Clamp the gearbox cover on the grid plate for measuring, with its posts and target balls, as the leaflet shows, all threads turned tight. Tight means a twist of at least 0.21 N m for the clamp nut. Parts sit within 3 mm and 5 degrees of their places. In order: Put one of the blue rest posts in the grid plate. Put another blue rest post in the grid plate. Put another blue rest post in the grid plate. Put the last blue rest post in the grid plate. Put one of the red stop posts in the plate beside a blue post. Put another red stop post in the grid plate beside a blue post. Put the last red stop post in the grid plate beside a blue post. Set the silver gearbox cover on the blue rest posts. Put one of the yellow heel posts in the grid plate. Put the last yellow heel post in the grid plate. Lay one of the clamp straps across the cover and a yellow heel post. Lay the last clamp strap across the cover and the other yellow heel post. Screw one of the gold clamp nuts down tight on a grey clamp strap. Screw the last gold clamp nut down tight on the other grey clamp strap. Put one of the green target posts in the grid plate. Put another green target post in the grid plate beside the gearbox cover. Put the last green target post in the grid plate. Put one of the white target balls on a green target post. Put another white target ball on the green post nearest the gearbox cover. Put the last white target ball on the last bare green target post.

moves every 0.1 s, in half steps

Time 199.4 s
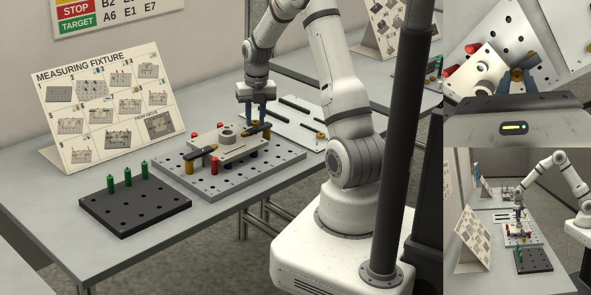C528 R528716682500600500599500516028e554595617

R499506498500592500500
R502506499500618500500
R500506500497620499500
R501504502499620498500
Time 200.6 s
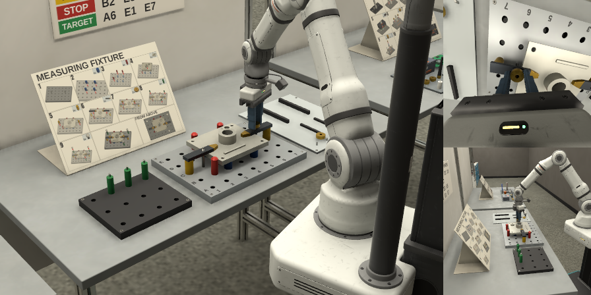C528 R528716682500600500447500415028e554596618

R501498504500618500500
R501498504499620498500
R501498504499620498500
R501498504501620497500
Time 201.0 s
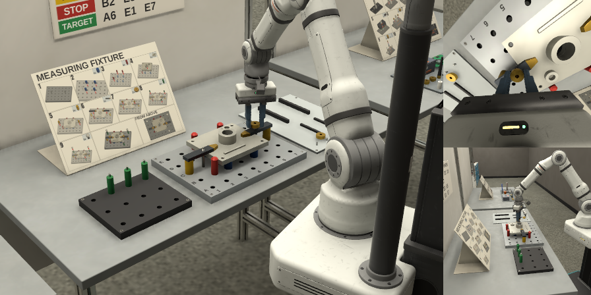C528 R528716682500600499400500493028e554596618

R501498504501618497500
R501498504501618497500
R501498504501620497500
R503498503501620497500
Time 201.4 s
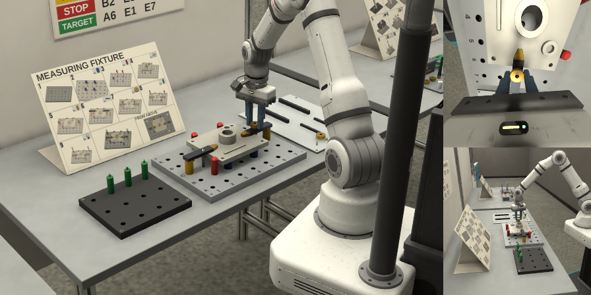C528 R528716682500600500421500561028e554596618

R503498503499620498500
R503498503499620498500
R503498503499620498500
R503498503499618498500
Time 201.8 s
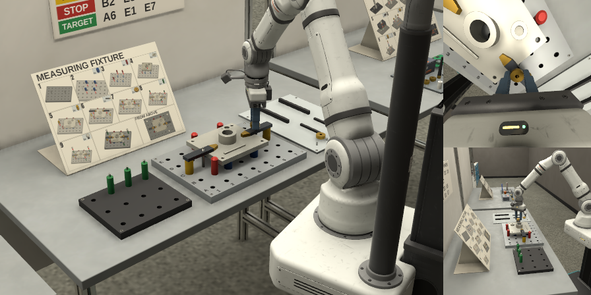C528 R528717682499600500503500600028e554596618

R503498503499614498500
R503498503499588498500
R503498503499556498500
R503498503500526500500
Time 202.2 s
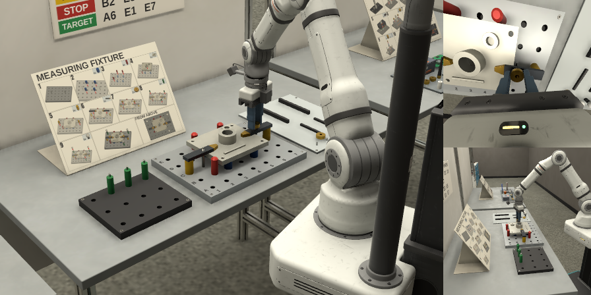C528 R528717682500600500561500579028e554596618

R503498503500510500500
hold
hold
R503498503500500500510
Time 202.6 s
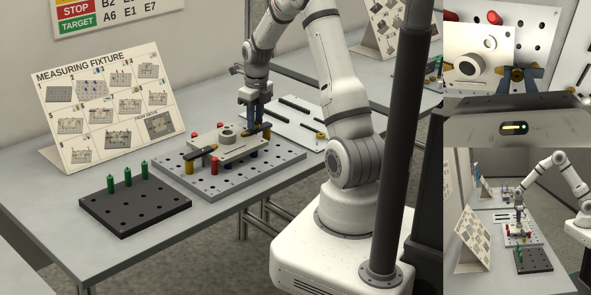C528 R528717682500600500564500576028e554596618

hold
hold
hold
hold
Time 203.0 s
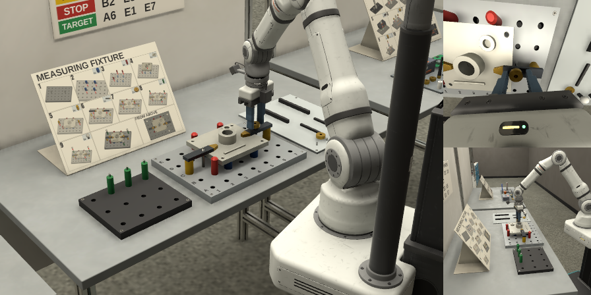C528 R528716682499600500564500576038e554596618

hold
R499500498500484500500
R499500496500464500500
R499500496500430500500
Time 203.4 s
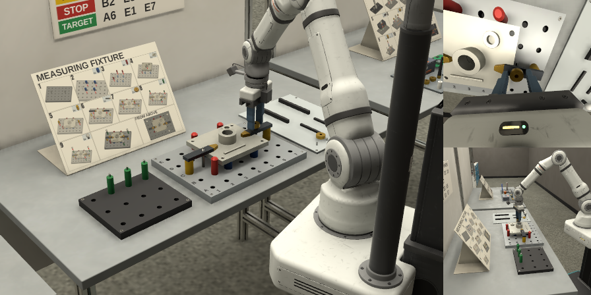C528 R528716682500600500551500586038e554596618

R499498498500400500500
R500498500500384500500
R500500500501382502500
R500500500501382502500
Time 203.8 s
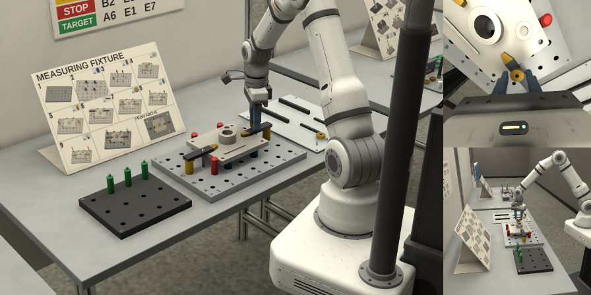C528 R528716682500600500473500596038e554596617

R500500500500382500500
R500498500500382500500
R500500500500382500500
R500500500501382502500
